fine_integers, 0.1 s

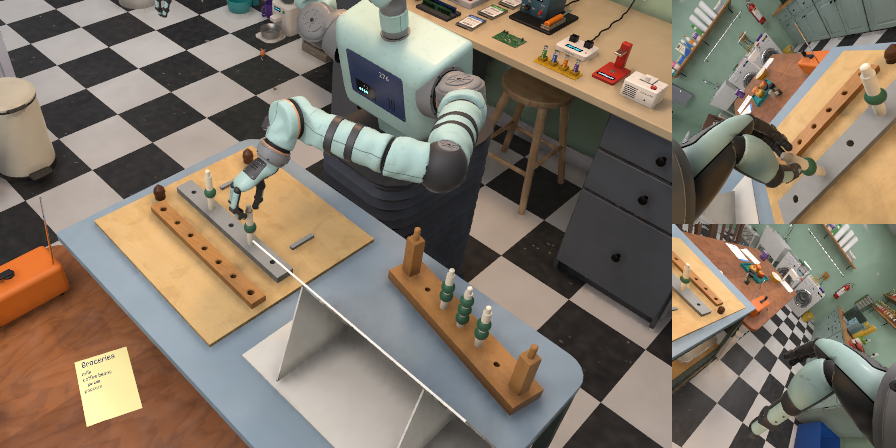R 411 -376 292, 0 0 -100, 100 0 0, 81, tips 13 -10 103, 18 89 104, 3 90 105. L 598 128 120, 0 0 -100, -100 3 0, 19, tips 13 -25 104, 18 -56 105, 3 -58 105. Base. Camera 1132 942 993, -50 -53 -69, -75 66 4
41108,-37597,29243,-22200,-22190,3,8060,1260,-1033,10330,1784,8897,10428,339,8962,10529,59780,12753,12000,-21807,22569,-25,1932,1310,-2496,10373,1756,-5625,10460,307,-5750,10460,0,0,0

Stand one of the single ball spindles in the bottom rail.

41092,-37582,29256,-22205,-22195,18,8060,1258,-1031,10331,1785,8896,10429,337,8960,10529,59752,12826,11246,-21805,22573,-22,2252,1300,-2153,10409,1758,-5690,10521,305,-5757,10523,-2,2,1
